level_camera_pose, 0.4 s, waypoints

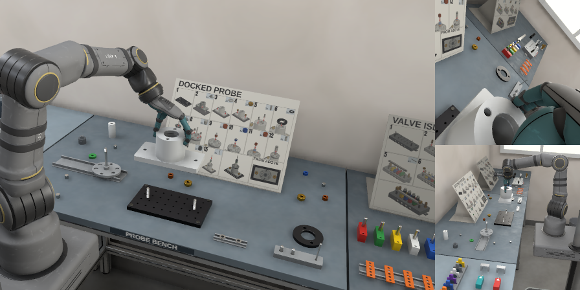R -76 509 948, 0 100 0, 97 0 -25, 74, tips 13 -4 105, 18 83 105, 3 82 105. Base. Camera 1592, 5 48 87, 100 -9 0
R481627487500600500597500475074t500500500i500500500m500500500 B500500500

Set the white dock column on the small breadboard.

R484651485501600500595499470059t501543498i498474501m501480498
